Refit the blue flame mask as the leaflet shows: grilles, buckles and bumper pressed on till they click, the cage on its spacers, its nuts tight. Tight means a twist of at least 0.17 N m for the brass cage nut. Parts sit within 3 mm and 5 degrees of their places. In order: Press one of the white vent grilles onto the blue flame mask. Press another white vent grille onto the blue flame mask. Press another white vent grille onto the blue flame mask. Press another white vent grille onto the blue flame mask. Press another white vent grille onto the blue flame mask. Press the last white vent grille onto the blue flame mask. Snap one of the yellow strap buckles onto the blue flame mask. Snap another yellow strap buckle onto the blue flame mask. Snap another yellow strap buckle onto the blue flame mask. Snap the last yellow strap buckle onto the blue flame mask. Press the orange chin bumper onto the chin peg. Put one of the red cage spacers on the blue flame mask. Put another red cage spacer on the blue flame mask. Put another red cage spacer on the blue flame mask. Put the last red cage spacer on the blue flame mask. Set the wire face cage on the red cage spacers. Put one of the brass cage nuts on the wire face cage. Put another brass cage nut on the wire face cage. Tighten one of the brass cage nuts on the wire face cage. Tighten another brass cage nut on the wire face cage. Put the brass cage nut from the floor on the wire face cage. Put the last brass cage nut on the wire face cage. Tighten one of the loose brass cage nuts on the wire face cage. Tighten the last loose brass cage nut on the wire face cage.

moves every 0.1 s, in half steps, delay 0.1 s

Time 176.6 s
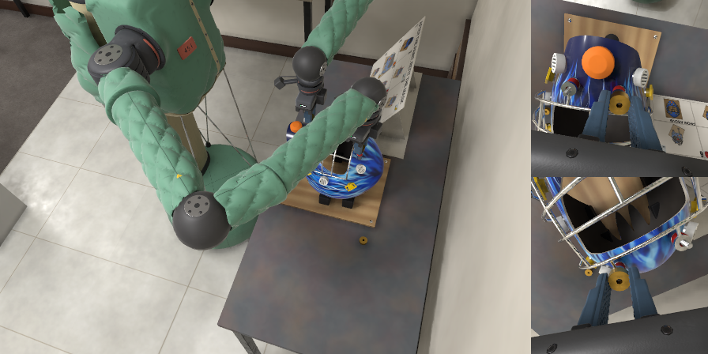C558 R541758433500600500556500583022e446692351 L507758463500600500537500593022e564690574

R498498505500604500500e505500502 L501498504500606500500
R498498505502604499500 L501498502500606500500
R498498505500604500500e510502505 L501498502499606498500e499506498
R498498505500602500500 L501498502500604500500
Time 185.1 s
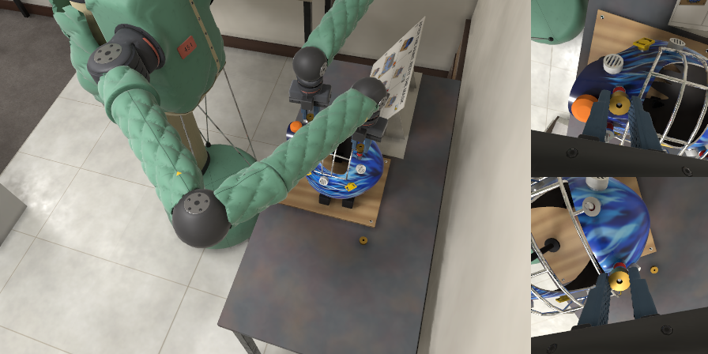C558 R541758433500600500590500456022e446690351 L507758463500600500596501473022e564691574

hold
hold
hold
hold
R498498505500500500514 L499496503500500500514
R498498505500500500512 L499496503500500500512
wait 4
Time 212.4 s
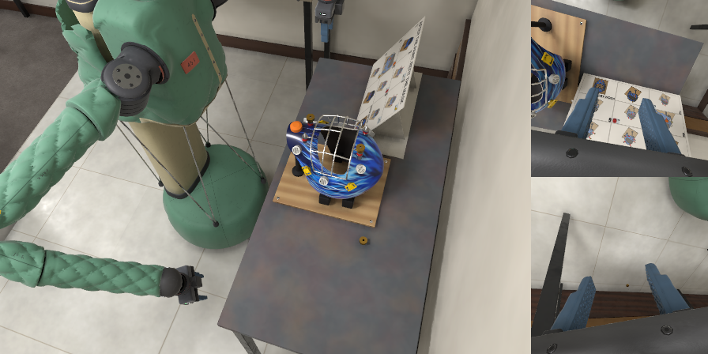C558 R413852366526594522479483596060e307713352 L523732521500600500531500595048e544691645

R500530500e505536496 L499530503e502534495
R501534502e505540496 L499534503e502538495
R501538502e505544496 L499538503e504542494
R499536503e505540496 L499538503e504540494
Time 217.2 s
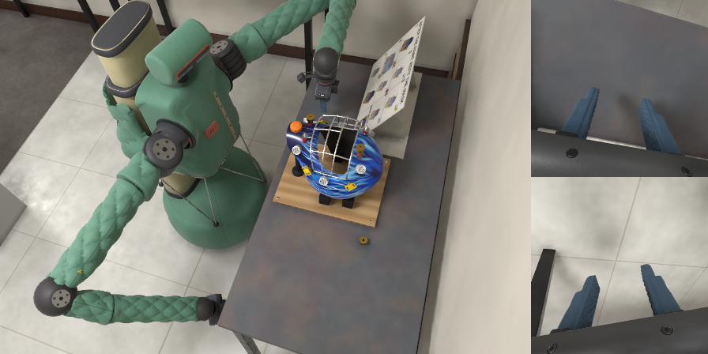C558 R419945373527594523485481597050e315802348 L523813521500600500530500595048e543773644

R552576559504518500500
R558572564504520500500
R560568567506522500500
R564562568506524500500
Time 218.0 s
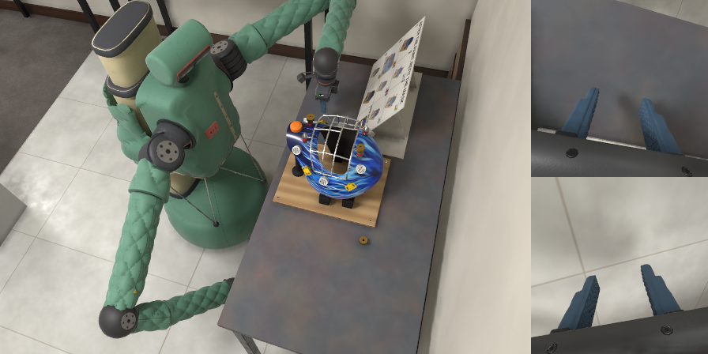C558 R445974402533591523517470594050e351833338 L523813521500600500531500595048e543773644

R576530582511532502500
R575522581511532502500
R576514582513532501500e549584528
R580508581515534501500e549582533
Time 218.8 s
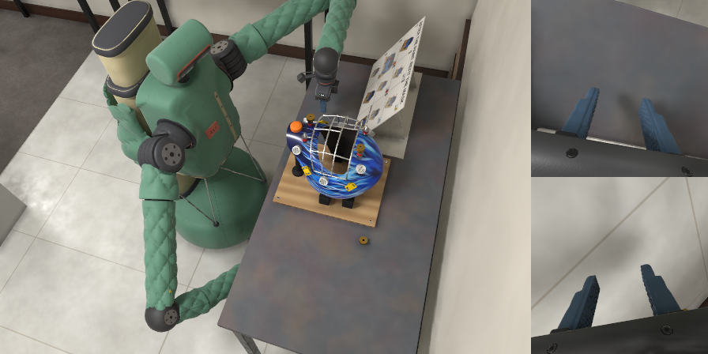C558 R478982434542588523558455568050e373870351 L523813521500600499530500595048e543773644

R605504540522540500500
R609506529522542500500
R612506520523542500500e552562553
R616506508526544501500e554556552
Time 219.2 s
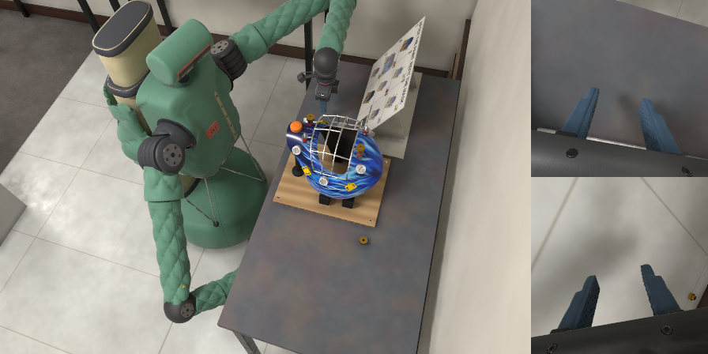C558 R504984444549584523577446535050e384885361 L523813521500600499531500595048e543773644

R616508497529546502500e552552553
R615508489529548502500e549550556
R613506481530546499500e547548557
R609506476532546501500e546544555
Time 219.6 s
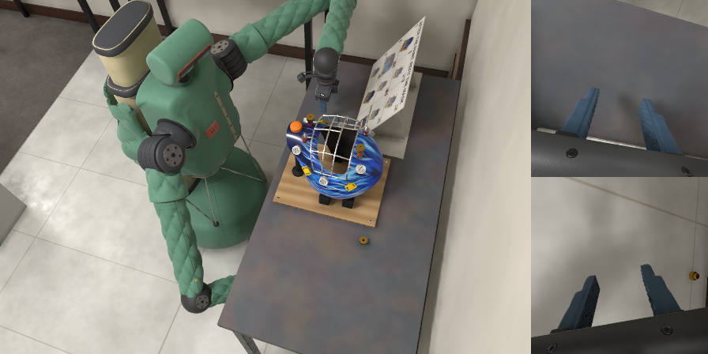C558 R530987443555580523583445495050e395897372 L523813522500600499531501595048e543773644

R606508471532548501500e549540556
R604506465534548500500
R606508458539550500500
R605508454539548502500e560526558
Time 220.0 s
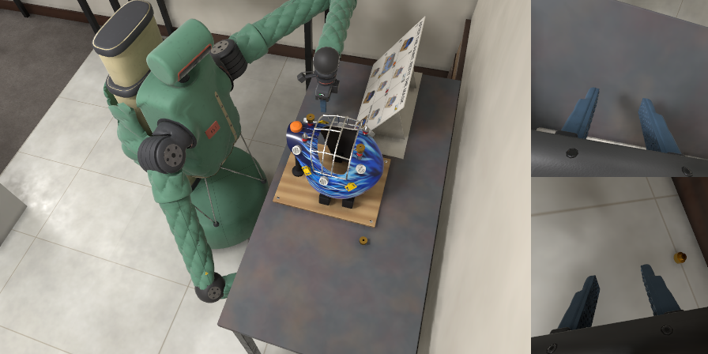C558 R550989437561576522576451458050e405905384 L523813522500600499530501595048e543773644

R608506453541550502500e569520559
R603504450543550501500e572516560
R601506449545550500500e576510561
R591504451542544499500e576502555
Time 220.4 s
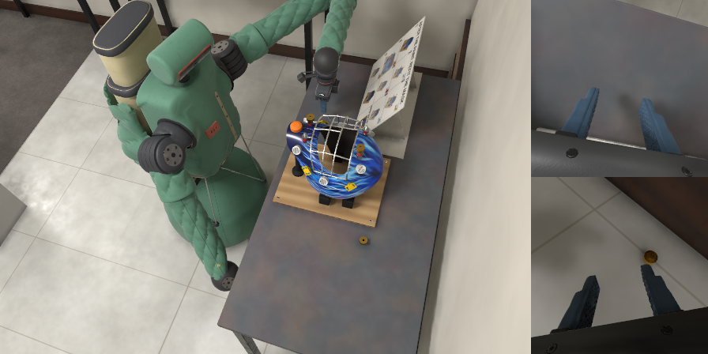C558 R573991427568570522554473421050e419910396 L523813522500600499530501595048e543773644

R572502460534536500500e566496546
R549502471523526500500
R531498480515516499500
R511498489506508500500
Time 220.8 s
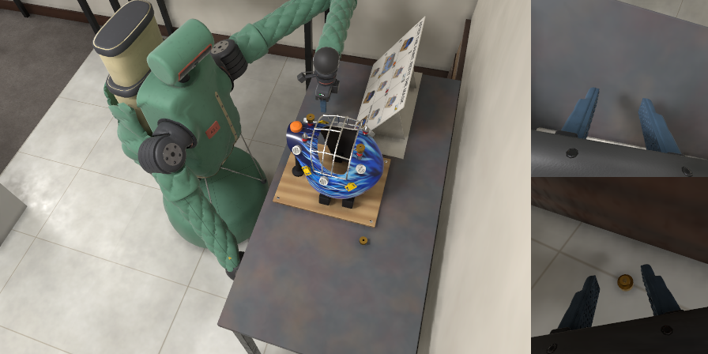C558 R589993419573565521530497405050e432909406 L523813522500600499531501595048e543773644

hold
hold
R508502503500500500470
R514510508
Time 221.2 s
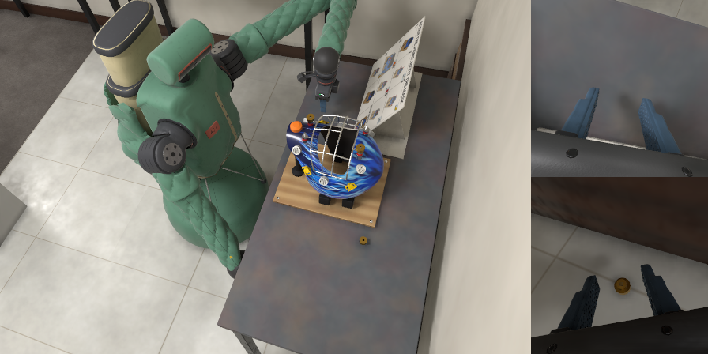C558 R591993418574564520527500404050e434909407 L523813522500600499530501595048e543773644

R515520511
R509528507
R506528504
R501522502
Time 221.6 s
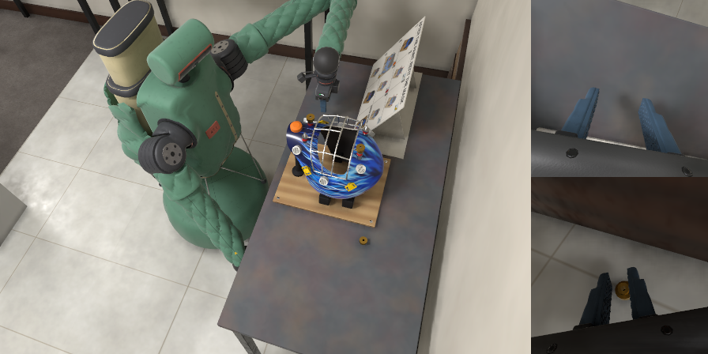C558 R594998419574564521527500404020e439909411 L523813522500600499530501595048e543773644

R500514500
R498510501
R498508501
R498506501
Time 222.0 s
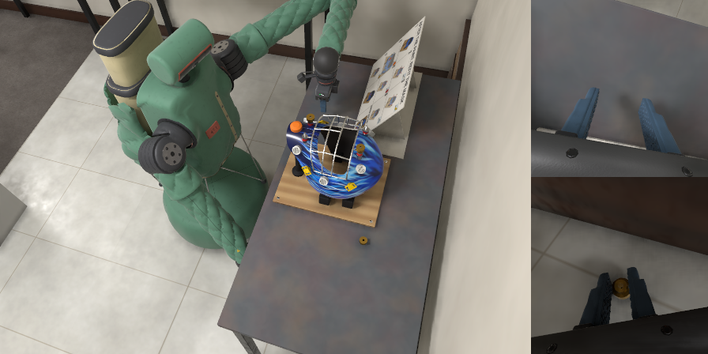C558 R594999419574564521527500404020e442909415 L523813522500600499531501595048e543773644

R498502501
R497498499
hold
R498496501500500500480
hold
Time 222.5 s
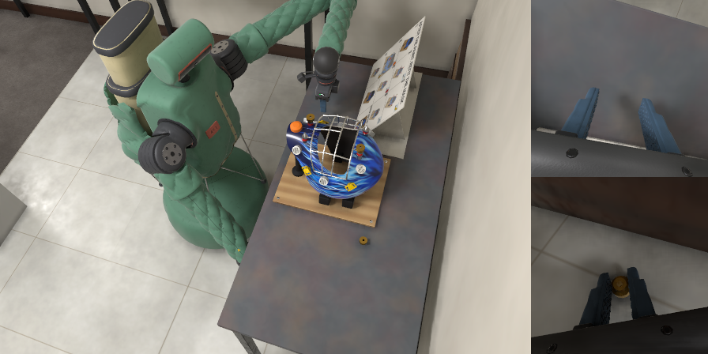C558 R594999419574564521527500404020e442909416 L523813522500600499530501595048e543773644

hold
hold
hold
hold
R496482501e498494490
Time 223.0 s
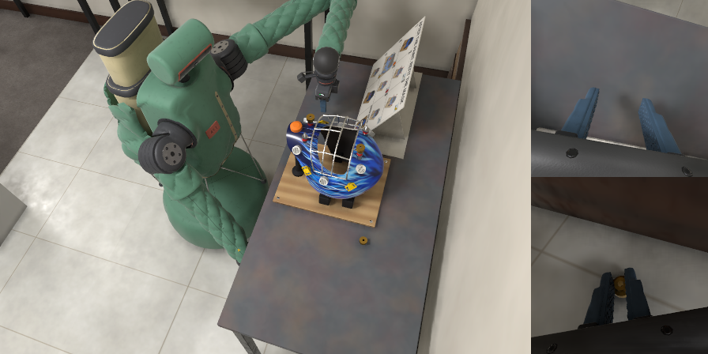C558 R594999419574564521527500404014e442909416 L523813522500600499530501595048e543773644

R493464503497498499500
R488450507493492498500
R472448517487486499500
R445456529472474500500
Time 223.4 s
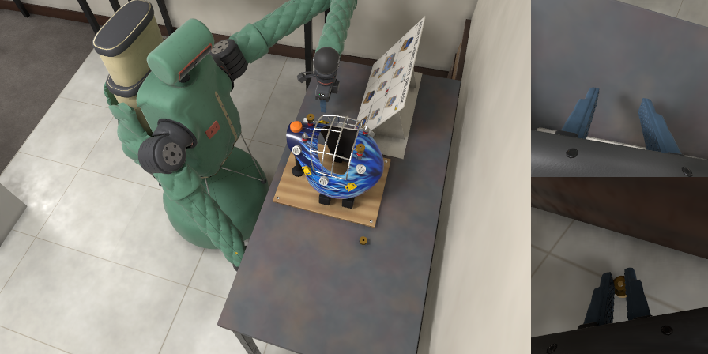C558 R592998420574565521529497404014e438908410 L523813522500600499531501595048e543773644

R417470542461462500500e428504446
R405482549457454499500e429498443
R402486546456452497500e436490443
R403488543461454498500e443484445
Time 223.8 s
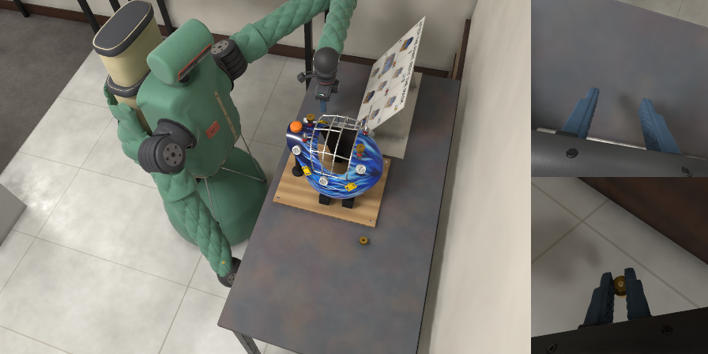C558 R577992428569570520552473419014e422910399 L523813522500600499530501595048e543773644

R400488542461452500500e447478443
R399488538463452499500e451474444
R396488535465452498500e454470445
R394490531467454497500e455466444
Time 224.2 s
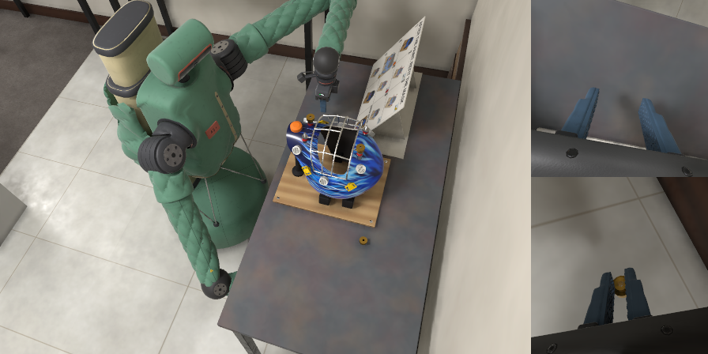C558 R556989436562575521574452452014e409906386 L523813522500600499530501595048e543773644

R395490529468456499500e461464446
R393488523470456501500e461462448
R389488518470454501500e459458449
R389490512474456499500e459456449
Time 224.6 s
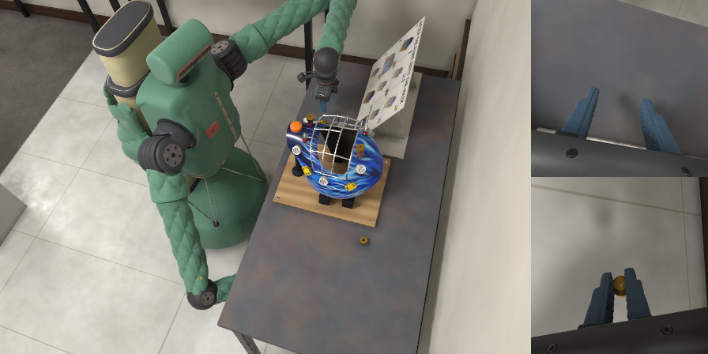C558 R533987443556580521582444491014e398899375 L523813522500600499531501595048e543773644

R395490505476458498500e463454452
R392490498476458498500e463452452
R397492492478460500500e463450454
R395494482478462500500e461444453
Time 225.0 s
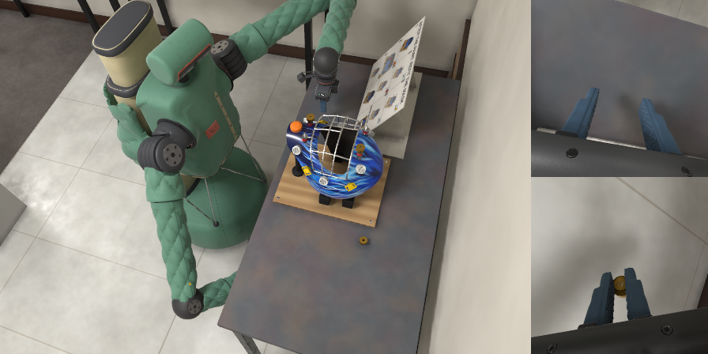C558 R509985444551583522579445528014e388889364 L523813522500600499530501595048e543773644

R398492472478462500500
R400492463480460499500
R401492454480460499500
R404492444483462500500
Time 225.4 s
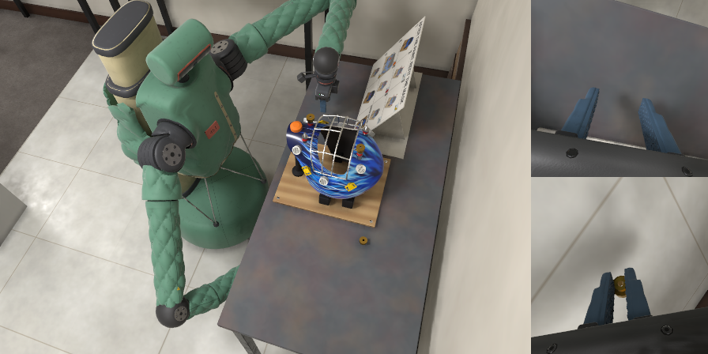C558 R487983439545587522566451558014e378876354 L523813521500600499531500595048e543773644

R413490439485466499500e466426460
R417492429485466499500
R426490428487468499500
R429486424487468499500
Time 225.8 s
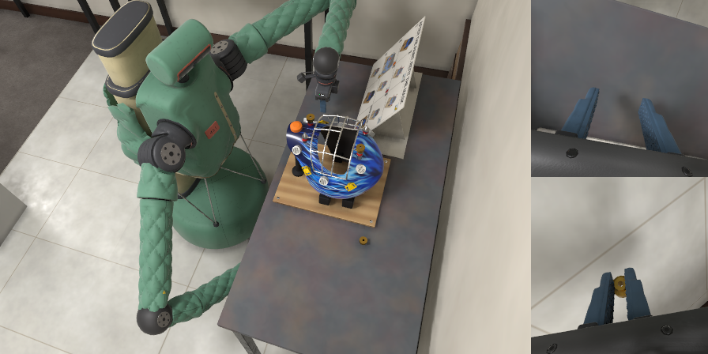C558 R468982426540589523546459579014e368860346 L523813521500600499530500595048e543773644

R427480421487468499500
R431472424487470500500e465418475
R432466427489472500500e463418480
R432458427489474500500e456418485
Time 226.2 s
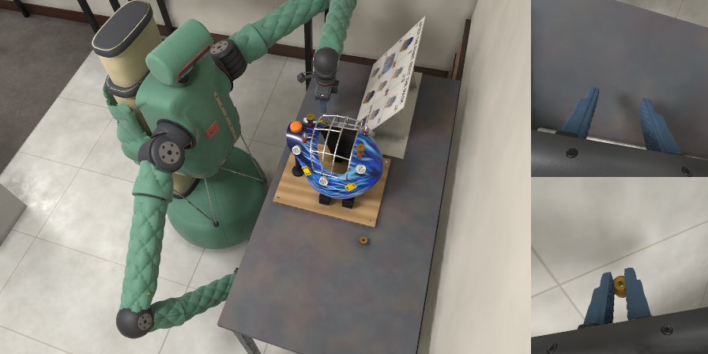C558 R452978409535591523526467591014e359843340 L522813521500600500530500595048e543773644

R433454429491476499500
R433448431491476499500
R436440432491476499500
R439436435492476501500
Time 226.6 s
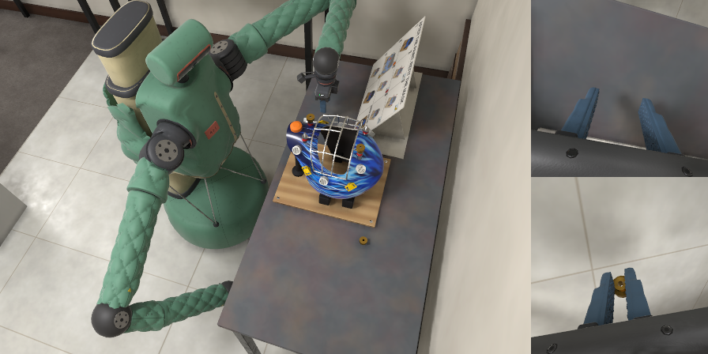C558 R437969394532592523508474596014e346825338 L522813521500600500531500595048e543773644

R441432439494478500500
R444430442495480498500
R447428443495482498500
R450424446494484500500
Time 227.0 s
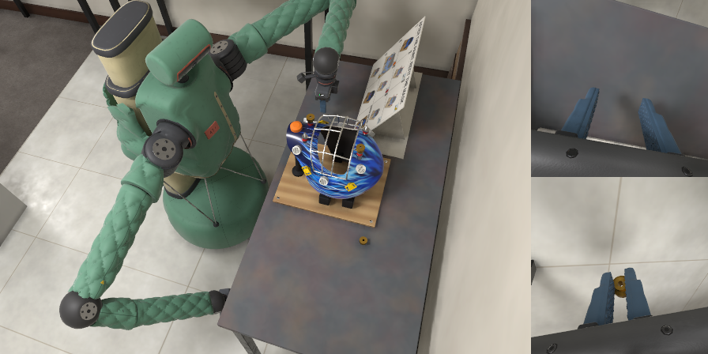C558 R425955380529593523492479597014e327811342 L522813521500600500531500595048e543773644

R453418449494484500500
R456416450496486500500e420456543
R456414450497488499500e420462549
R459412453497488499500
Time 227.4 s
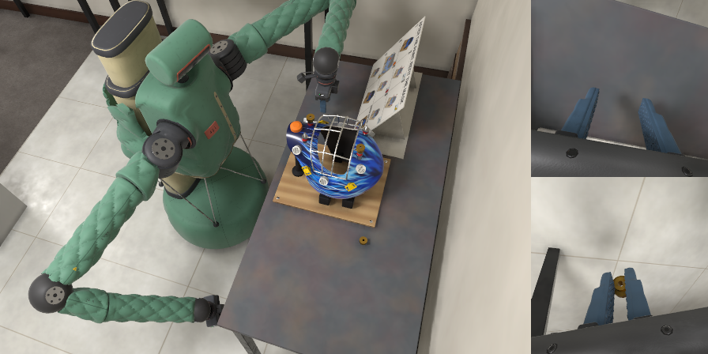C558 R414938368526594522481483597014e308799351 L522813521500600500531500595048e543773644

R457408454498490501500
R460408457498492501500
R464412462498492501500e443474547
R472424470e453484541
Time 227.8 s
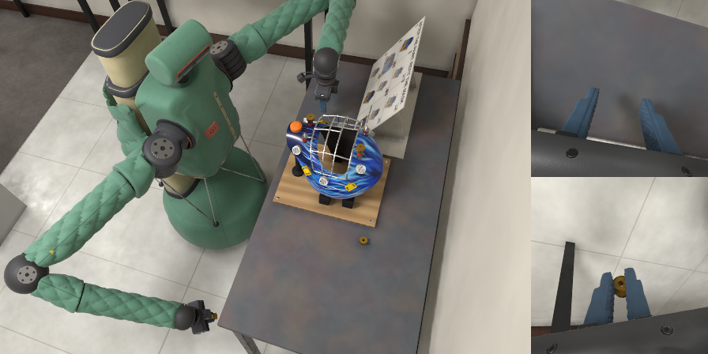C558 R405919359525594523474484595014e292790363 L522813521500600500531500595048e543774644

R480440475497498499500e469490531
R489466487500498500500
hold
R500498500500500500500
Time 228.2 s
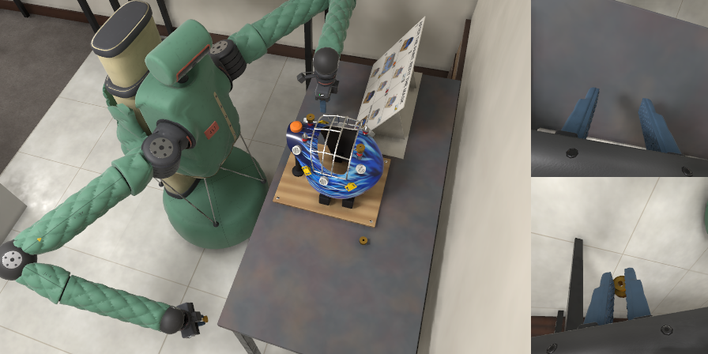C558 R400906353524594522471485595014e284788371 L522813521500600500530500595048e543774644

hold
hold
R499492503 L499494503
R498486501e503490497 L501488502e502488495
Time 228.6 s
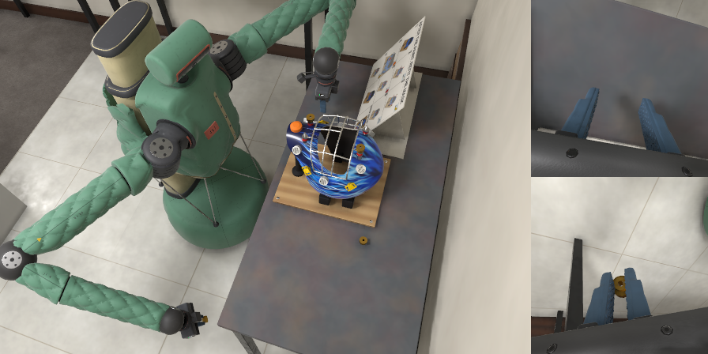C558 R400906353524594523471485595014e284788371 L522813521500600500531500595048e543774644

R498478501e504480494 L501480502e502478495
R500472500e506474493 L499472503e502472495
R501466502e506470493 L499468503e502470495
R501458502e505462496 L499460503e502462495
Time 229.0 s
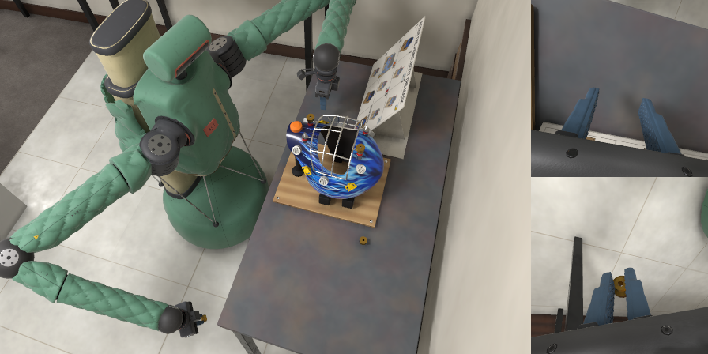C558 R400902353524594523471485595014e284784371 L523808521500600500531500595048e543770644

R500450500e503456497 L499452503e502456495
R498446501e502456499 L499448503e502454495
R499442503e500456500 L499444503e502454495
R501446502e502456499 L499446503e504454494
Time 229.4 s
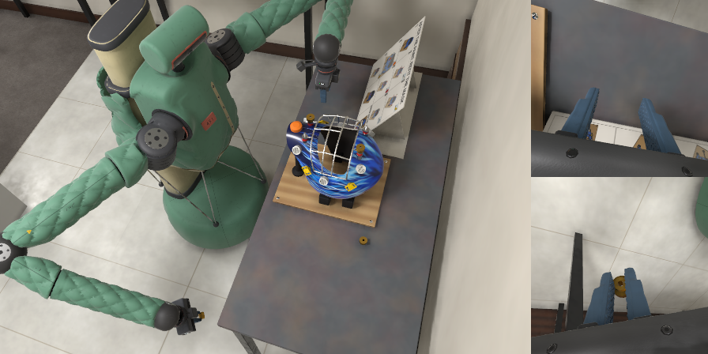C558 R400893353524594523471485595014e284774371 L523800521500600500530500595048e543760644

R500450500e505456496 L499452503e504456494
R500450500e503454497 L500450500e502454495
R498454501e503460497 L499456503e502458495
R499454503e503460497 L499456503e502458495
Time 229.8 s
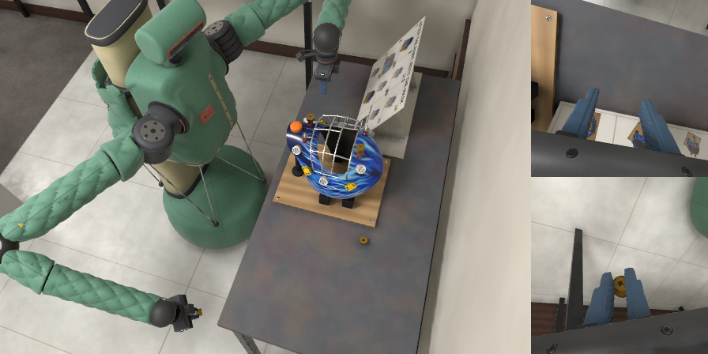C558 R400882353524594523471485595014e284764371 L523789521500600500531500595048e543750644

R499456503e504460494 L499458503e502458495
R498454501e504458494 L499456503e504458494
R500452500e505456496 L499454503e502456495
R501456502e505460496 L499456503e502458495
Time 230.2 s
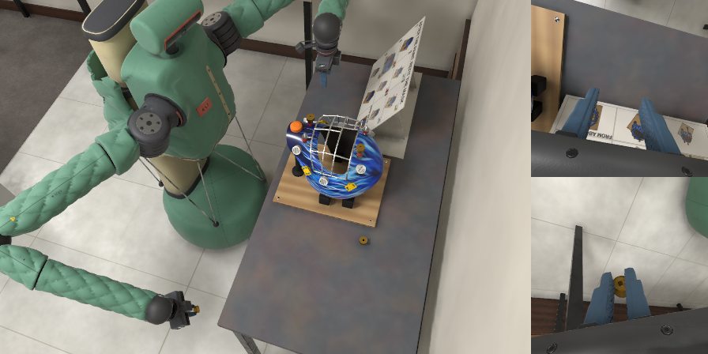C558 R400872353524594523471485595014e284755371 L522778521500600500530500595048e543741644

R501454502e503460497 L499454503e502458495
R498454501e503460497 L499456503e504460494
R498452501e503458497 L499454503e504458494
R501450502e505456496 L499452503e502456495
